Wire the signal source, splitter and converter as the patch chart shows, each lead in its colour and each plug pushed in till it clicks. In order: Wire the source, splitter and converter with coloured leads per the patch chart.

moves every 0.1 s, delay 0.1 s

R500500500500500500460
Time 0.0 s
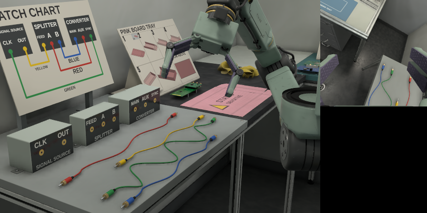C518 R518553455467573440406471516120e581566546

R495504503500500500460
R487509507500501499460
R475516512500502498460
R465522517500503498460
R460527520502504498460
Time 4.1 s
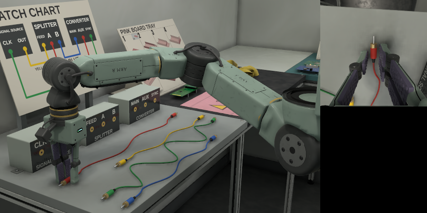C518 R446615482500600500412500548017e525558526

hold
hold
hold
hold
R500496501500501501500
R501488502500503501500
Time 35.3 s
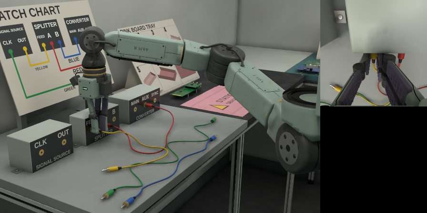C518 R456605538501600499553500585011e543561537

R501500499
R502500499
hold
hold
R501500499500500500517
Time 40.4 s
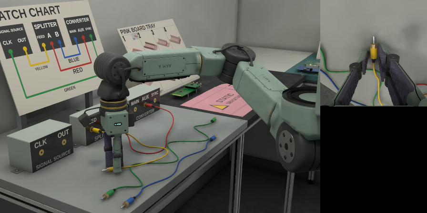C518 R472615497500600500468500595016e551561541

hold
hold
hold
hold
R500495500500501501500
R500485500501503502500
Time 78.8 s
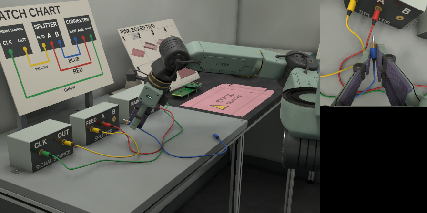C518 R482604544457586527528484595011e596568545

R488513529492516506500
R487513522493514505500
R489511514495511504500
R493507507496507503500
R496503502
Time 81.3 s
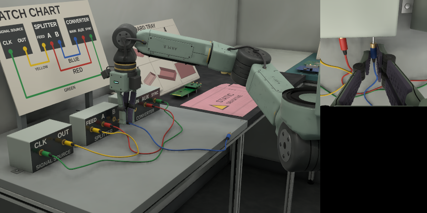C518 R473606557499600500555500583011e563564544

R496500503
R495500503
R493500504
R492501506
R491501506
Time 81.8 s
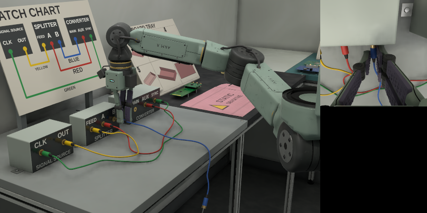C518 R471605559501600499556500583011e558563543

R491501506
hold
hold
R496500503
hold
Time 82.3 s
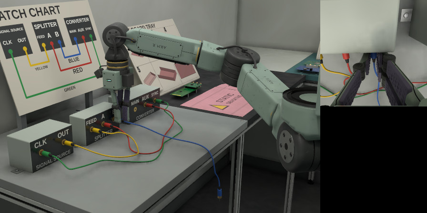C518 R469605560502600499555500583011e555564542

hold
R499500501
R501500500
R502500499
hold
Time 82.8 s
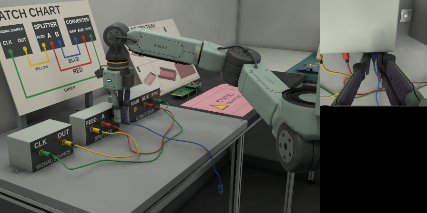C518 R469605560501600500555500583011e555563543

hold
hold
hold
hold
hold
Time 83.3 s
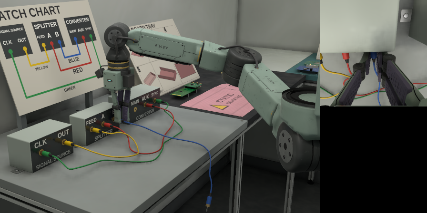C518 R469605560500600500555500583011e556564543

hold
hold
hold
hold
hold
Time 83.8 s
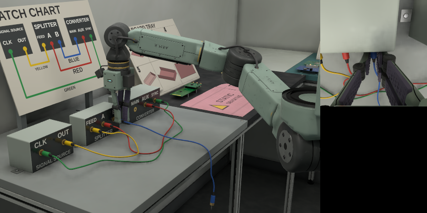C518 R469605560500600500555500583011e556564543

hold
hold
hold
hold
hold
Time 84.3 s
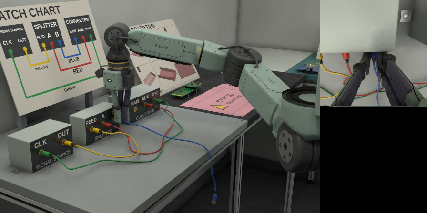C518 R469605560500600500555500583011e556564543

hold
hold
hold
hold
hold
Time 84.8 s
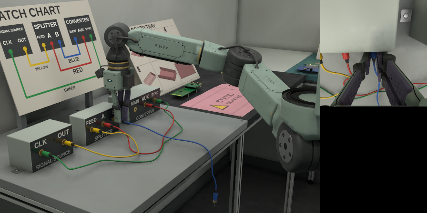C518 R469605560500600500555500583011e556564543

hold
hold
hold
hold
hold
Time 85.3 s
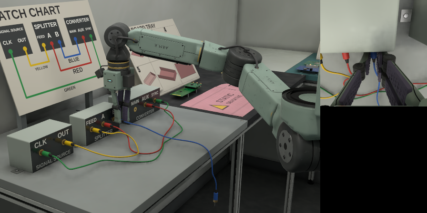C518 R469605560500600500555500583011e556564543

R502500499500500500517
hold
hold
hold
hold
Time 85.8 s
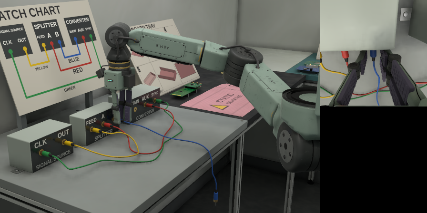C518 R470605559500600500556500583028e557564543

hold
R500499500
R503494498501500501500
R507487496503501504500
R510484494506506506500
R512487494507512508500
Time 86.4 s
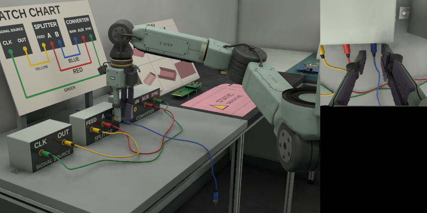C518 R472602558497600503557499582028e560562543

R513490493508515509500
R515491493508515510500
R516492492509515510500
R518493492509514509500e532495499
R521494491509515508500
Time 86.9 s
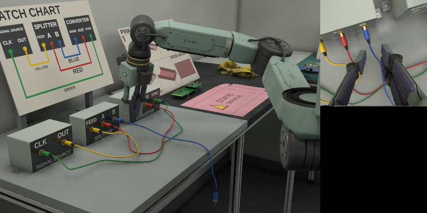C518 R479597555483596521576499565028e576558544

R524495490508516507500
R528496489507517506500
R531496489505518504500
R535497489503519502500
R538498488500520500500
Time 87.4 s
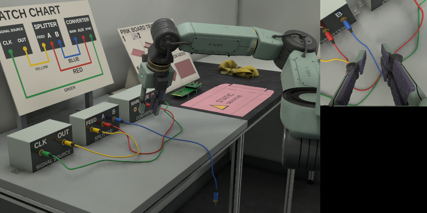C518 R493595549482590539592501540028e591553541

R540499488499520499500
R542500488499520500500e522498493
R544502489500520500500e524503494
R544504490500521501500
R543505491500521502500
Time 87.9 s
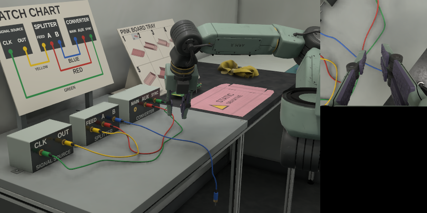C518 R514595543495590544600503506028e604550537

R541506491500520503500
R536509492500519503500
R532511494500519504500
R526513496500519506500
R520514497501518507500
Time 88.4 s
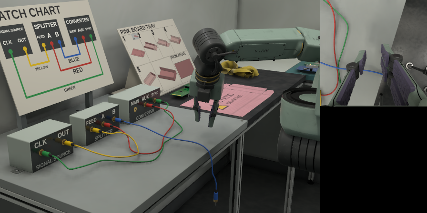C518 R533599539504589545595511471028e618550531

R512513499501516506500
R504511500500512504500
R500507501500507502500
hold
hold
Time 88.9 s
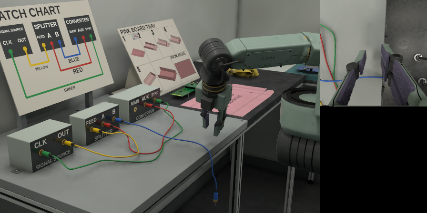C518 R537605539506589545586519452028e622552529

hold
R498499497498494499492
R496499494496488497500
R495498493496484495500
R494498493496482495500
R494499493495481495500
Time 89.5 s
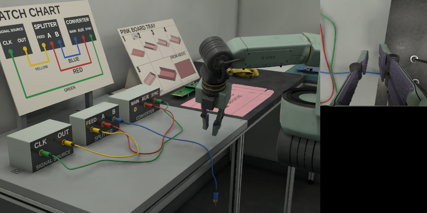C518 R536604537503591542592514464020e622553530

R495500493495481496500
R495500494496481496500
R496500494496481496500
R496500495497481496500
R496500495497481497500e500514505
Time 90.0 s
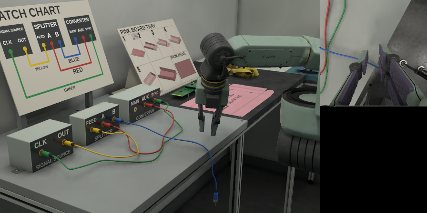C518 R533604534498594535600504496020e623557531

R496501496497481497500
R497501496497480497500e504505499
R497502497497480497500e507495494
R498501497498481498500
R498502498498481498500
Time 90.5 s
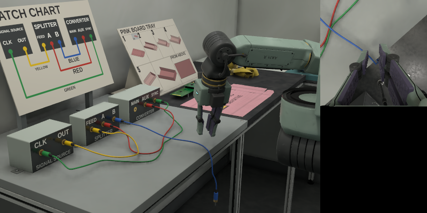C518 R531604532492596528595499531020e624561532

R498503498498480498500
R498502499498480499500
R498502498498480499500
R498503499499481499500
R498504499499480499500
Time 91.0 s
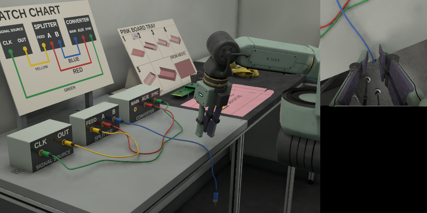C518 R530605531486597521579498562020e626567532

R499504499499481500500
R499505500499481500500
R497510500500483500500
R496515500500487500500
R496517500
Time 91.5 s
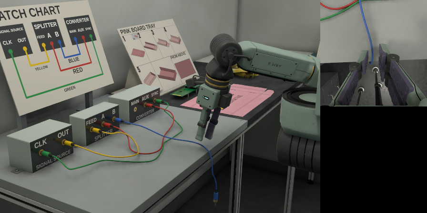C518 R529608530481597514554498584020e627575533

R498515501500497500500
R499508501
hold
hold
R500500500500501501480
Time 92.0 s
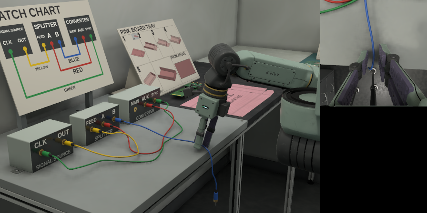C518 R528614531480597513548498588020e627580534

hold
R500500500500500500500
hold
hold
hold
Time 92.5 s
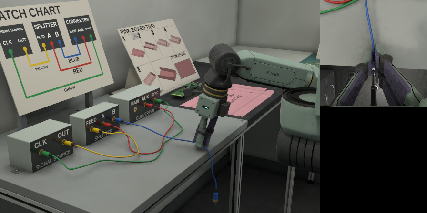C518 R528614531479597513548499588003e627580534

hold
hold
R500499500
R500492500
R499483501499500499500
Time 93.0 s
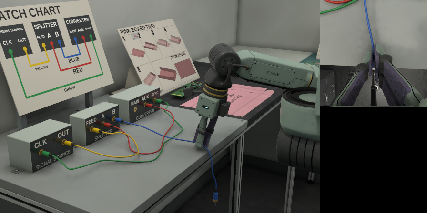C518 R528613531480597513548499588002e627580534

R498473502498500497500
R497466504497500494500e486464503
R496462506496499492500e483453500
R495462507495497491500e479458501
R493463510495493491500
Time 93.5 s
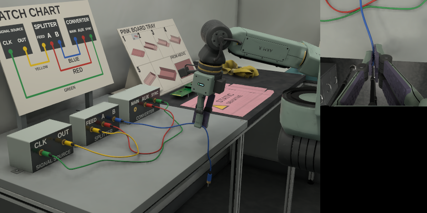C518 R527598533488599508547499588002e622566535

R492464513495489491500
R493469514497486493500e478473499
R494472515499483496500e484474496
R495476516503482499500e489485498
R495481516505482501500e493496501
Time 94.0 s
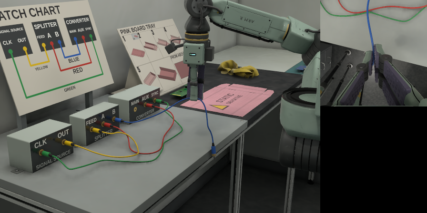C518 R523581539499600501525499597002e610551535

R496485517508483503500e497500501
R496485517510484503500
R497488517511485504500
R497491518512485503500
R497492519513485503500
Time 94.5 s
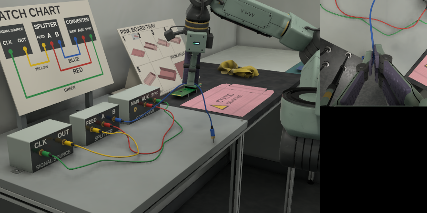C518 R521573548492599515497485599002e608551536

R498493521513486503500
R498496525513487503500
R498498529513489502500
R498500528510492502500
R500501524507495501500
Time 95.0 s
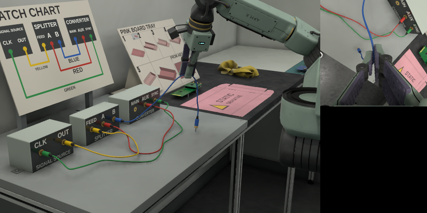C518 R520571560482593534476463590002e612554536

R500502519504497501500
R500502513
R500501507
hold
R500500500
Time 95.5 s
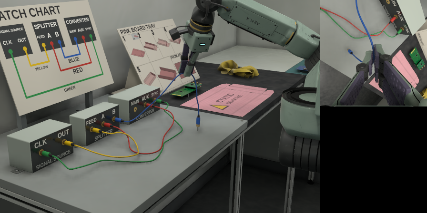C518 R520571568480591537473458587002e613557536

hold
hold
hold
hold
hold
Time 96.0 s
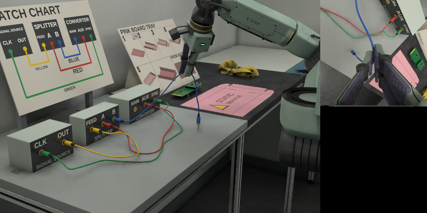C518 R520572568480591537473458587002e613557536

hold
hold
hold
hold
hold
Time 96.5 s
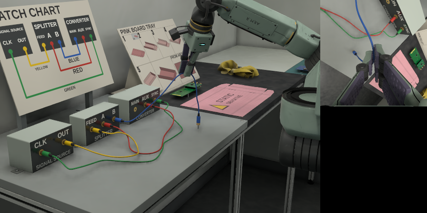C518 R520572568480591537473458587002e613557536

hold
hold
hold
hold
hold
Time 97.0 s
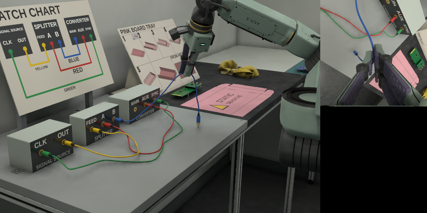C518 R520572568480591537473458587002e613557536

hold
hold
R500505495500499499500
R500510489499498499500
R499516482498497499500
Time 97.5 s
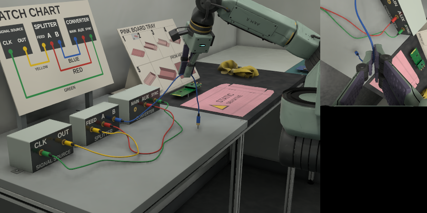C518 R520573566480591537472459587002e613557536

R499519477497496499500e507501497
R498521473497496498500e509493493
R498520472498497499500e507496495
R498521472498497499500e504503499
R498522474498497499500e503506501
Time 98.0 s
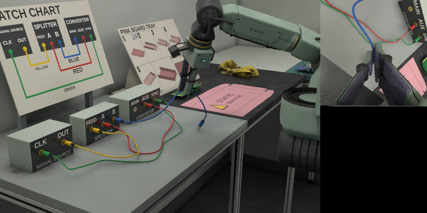C518 R519583554480592533467462586002e616557535

R498523475498497499500e501507502
R498523475498497499500
R499524476498497499500
R499525478498498499500
R500527479497498499500
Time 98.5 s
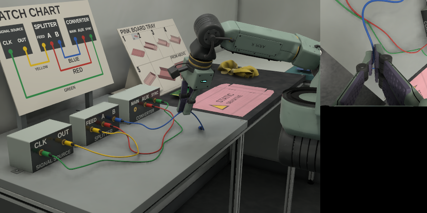C518 R518595541480594529461465585002e617560536

R499528481497497499500
R500530483498497499500
R500529486498497499500
R500525490498497500500
R500519494
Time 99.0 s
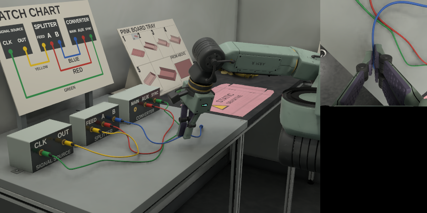C518 R518610533481595525457469585002e617566537

R500510498
hold
hold
hold
R500500500
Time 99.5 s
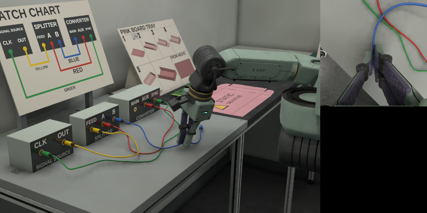C518 R518613532480595524456469585002e618569538

R500500500500500500526
hold
hold
hold
hold
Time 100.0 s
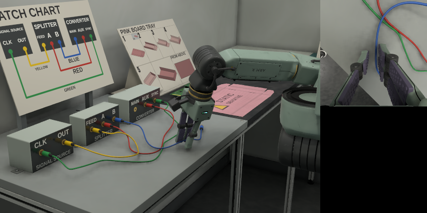C518 R518613532480595524456469585022e618569538

hold
hold
R501494501
R502486502501502501500
R502483503501507503500
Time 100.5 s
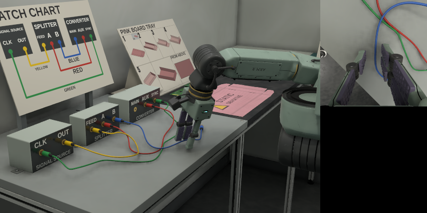C518 R519612532480595524456469585029e618569538

R503486503499514505500
R503488505499518506500
R504490506499518506500
R504491507500518506500
R505491508501519506500
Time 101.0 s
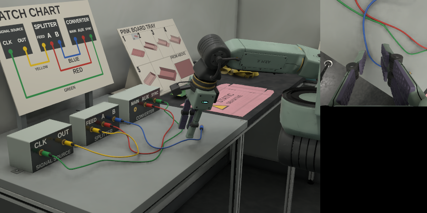C518 R520605534478593529483467593029e620565535

R505492508501519506500
R506493508501519506500
R506494509501518505500
R506494510501519505500
R506494511501519505500
